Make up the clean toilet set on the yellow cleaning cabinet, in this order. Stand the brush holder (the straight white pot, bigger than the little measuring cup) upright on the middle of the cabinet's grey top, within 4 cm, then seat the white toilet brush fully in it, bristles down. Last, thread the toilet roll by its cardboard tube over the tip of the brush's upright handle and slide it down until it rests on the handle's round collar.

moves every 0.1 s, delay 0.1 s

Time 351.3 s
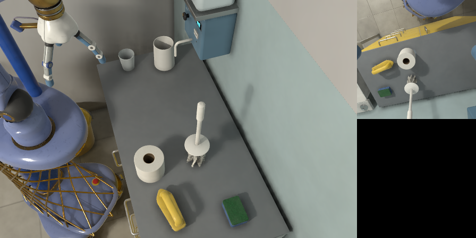C556 R430652400500600500547500588142t500418647i571541647m429541647e362632413

hold
R502503507500501500500
R506509518501503499500
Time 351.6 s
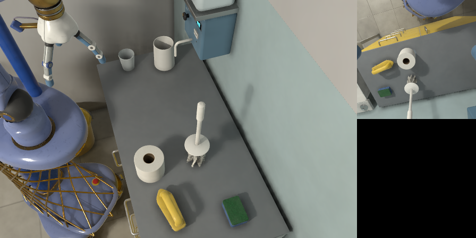C556 R431652401500600500547500588142t500418647i571541647m429541647e362632413

R510516531502506498500
R512521540502508497500
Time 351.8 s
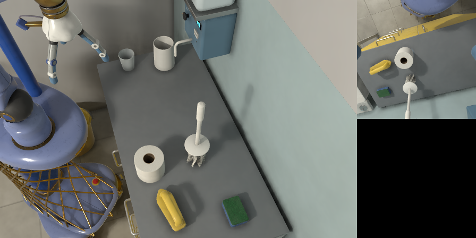C556 R433656407501600501551499586142t500418647i571541647m429541647e361632414

R513523544503508497500
R513525545503508497500
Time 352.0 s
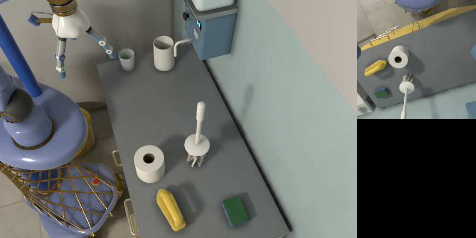C556 R436661417503600502556496583142t500418647i571541647m429541647e360632414

R513526545503508497500
R513525545503508496500
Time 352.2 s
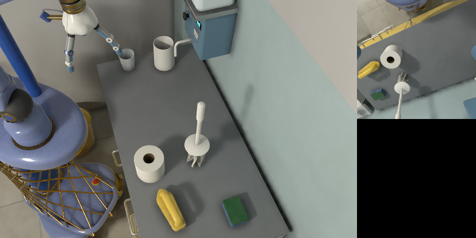C556 R440667427505600503561494579142t500418647i571541647m429541647e360632415

R513524544503508496500
R512522543504508496500
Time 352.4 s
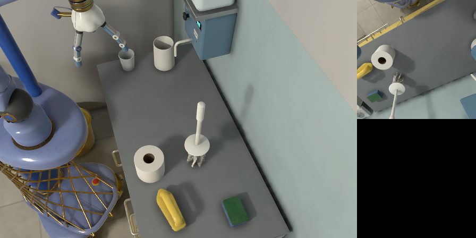C556 R443672437508600504566492575142t500418647i571541647m429541647e361632415

R513522543504508496500
R513524543503508497500
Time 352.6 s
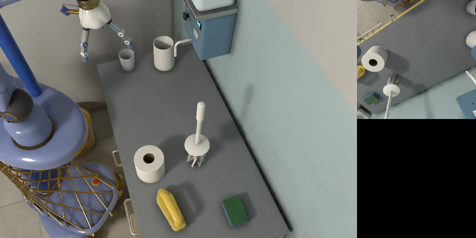C556 R446677446511599506570488570142t500418647i571541647m429541647e364632416

R513525544503508497500
R512524545504508496500
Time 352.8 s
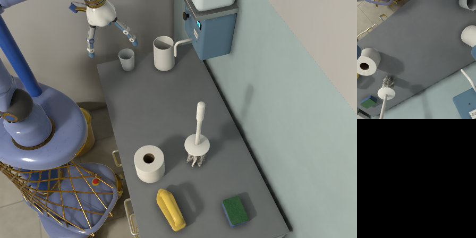C556 R449683456513599506574486565142t500418647i571541647m429541647e368632416

R512524547504508496500
R514524548503508496500
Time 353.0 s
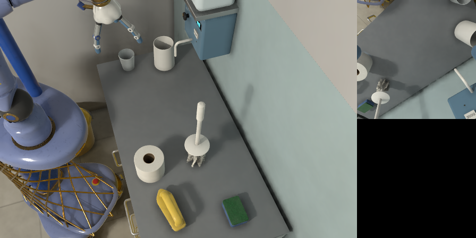C556 R452688466516598508578483560142t500418647i571541647m429541647e374632417

R514525547503508497500
R512525545504508497500
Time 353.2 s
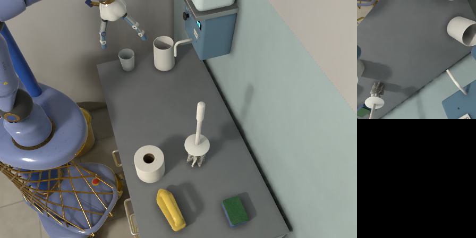C556 R455694477518598508581481555142t500418647i571541647m429541647e381634419

R511524545504508496500
R512525546503509496500
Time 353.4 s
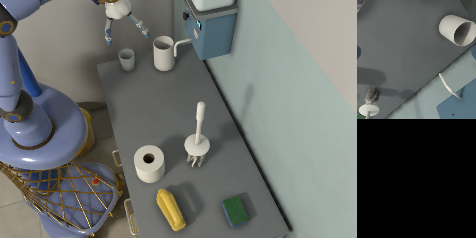C556 R458699486521597509584477549142t500418647i571541647m429541647e388636422

R513526547504509496500
R514527547504510495500
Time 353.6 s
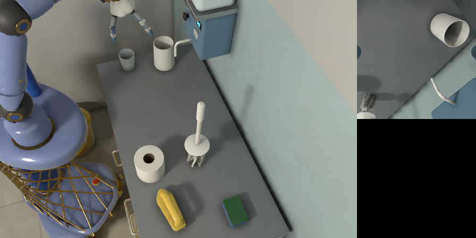C556 R461705497524597509587475542142t500418647i571541647m429541647e396639427

R515527544504512495500
R515529541505512495500
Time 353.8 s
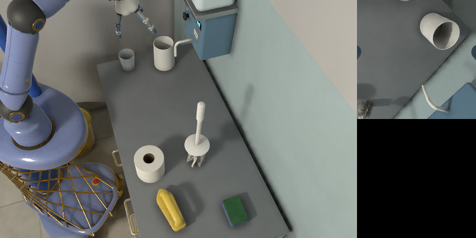C556 R464711507528596509590471534142t500418647i571541647m429541647e402643434

R516532538504509495500
R516535537
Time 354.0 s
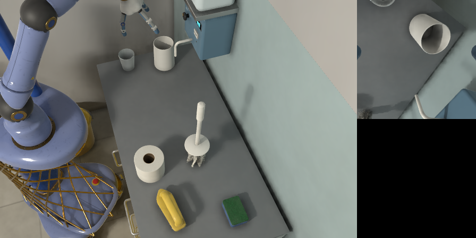C556 R468718515531595509591468526142t500418647i571541647m429541647e406648441

R516539533
R515543526
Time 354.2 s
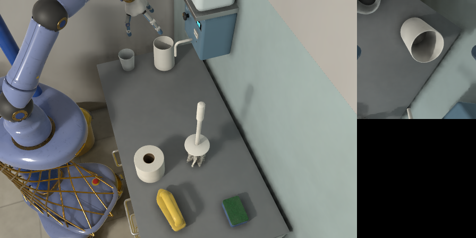C556 R471727523532594509591467525142t500418647i571541647m429541647e411655448

R512538515
R508529507
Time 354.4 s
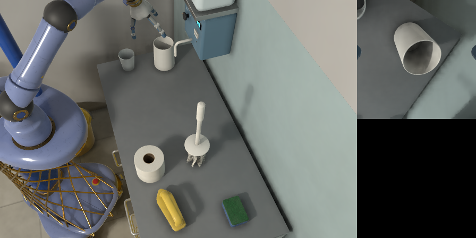C556 R474736526532594509591467525142t500418647i571541647m429541647e414660452

R504516501
R501506500
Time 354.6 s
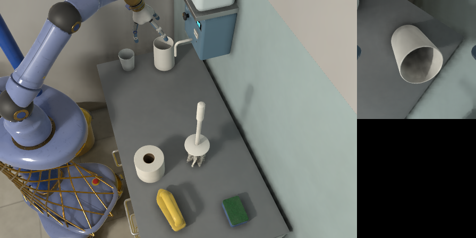C556 R475740527532594509591466525142t500418647i571541647m429541647e415662453

hold
hold
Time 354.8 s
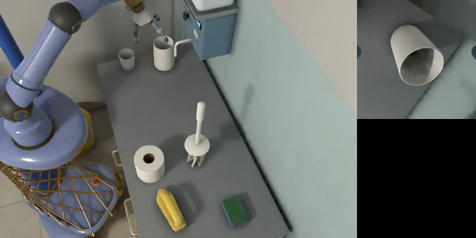C556 R475740527533594509591466525142t500418647i571541647m429541647e415662453

R501502499
R504511500
R507521502t500501500i499500500m501500500
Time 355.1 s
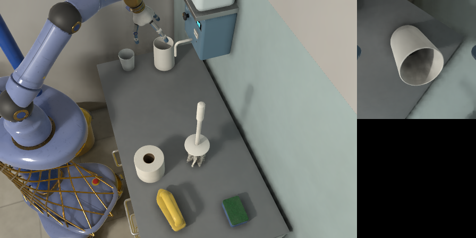C556 R475741527533594509591466525142t500418647i571541647m429541647e415663453

R511529504t500505501i494497502m506497502
R513534504t500502500i498499500m502499500
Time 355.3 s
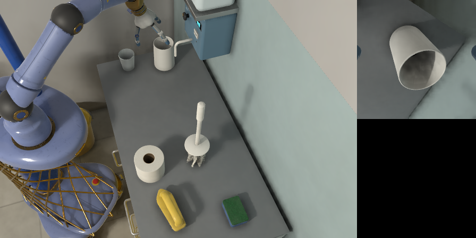C556 R477747527532594509591466525142t500419647i570541647m430541647e418666455

R513534503t500504500i497498500m503498500
R511530502t500503499i498499499m502499499
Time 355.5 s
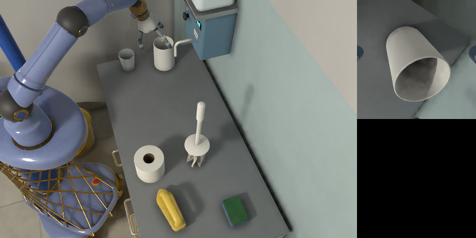C556 R480755528532594509591467525140t500421647i567539648m433539648e420671458

R509523500i497498499m503498499
R507517499t500503499i497498499m503498499
